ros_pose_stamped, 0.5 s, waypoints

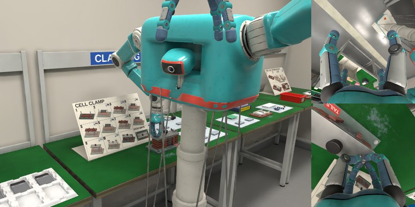R -127 -354 89, 0 0 -100, 98 -18 0, 9, tips 0 -10 121, 12 0 122, 0 12 122, -11 0 123. L 426 336 615, 0 0 -100, 0 -100 0, 126, tips 0 73 123, 73 0 123, 0 -73 123, -73 0 123. Base. Camera 778 636 614, -65 -72 -25, -75 67 2
right_pose: {position: {x: -0.1274, y: -0.3536, z: 0.0885}, orientation: {x: -0.769, y: -0.640, z: -0.002, w: 0.001}}
right_gripper: {position: 0.0089}
right_thumb: {thumb_x: 0.0000, thumb_y: -0.0105, thumb_z: 0.1215}
right_index: {index_x: 0.0118, index_y: 0.0000, index_z: 0.1216}
right_middle: {middle_x: 0.0000, middle_y: 0.0118, middle_z: 0.1219}
right_ring: {ring_x: -0.0107, ring_y: 0.0000, ring_z: 0.1229}
left_pose: {position: {x: 0.4264, y: 0.3362, z: 0.6152}, orientation: {x: 1.000, y: 0.000, z: 0.000, w: 0.000}}
left_gripper: {position: 0.1261}
left_thumb: {thumb_x: 0.0000, thumb_y: 0.0727, thumb_z: 0.1231}
left_index: {index_x: 0.0728, index_y: 0.0000, index_z: 0.1231}
left_middle: {middle_x: 0.0000, middle_y: -0.0728, middle_z: 0.1231}
left_ring: {ring_x: -0.0728, ring_y: 0.0000, ring_z: 0.1231}
base: {forward: 0.0000, left: 0.0000, turn_left: 0.000}

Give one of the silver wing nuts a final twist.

right_pose: {position: {x: -0.1272, y: -0.3549, z: 0.0900}, orientation: {x: -0.807, y: -0.591, z: -0.001, w: 0.000}}
right_gripper: {position: 0.0000}
right_thumb: {thumb_x: 0.0000, thumb_y: 0.0095, thumb_z: 0.1074}
right_index: {index_x: -0.0182, index_y: 0.0010, index_z: 0.0976}
right_middle: {middle_x: -0.0020, middle_y: -0.0202, middle_z: 0.0949}
right_ring: {ring_x: 0.0233, ring_y: 0.0010, ring_z: 0.0947}
left_pose: {position: {x: 0.4269, y: 0.3362, z: 0.6151}, orientation: {x: 1.000, y: 0.000, z: -0.001, w: 0.000}}
base: {forward: 0.0001, left: -0.0001, turn_left: 0.000}
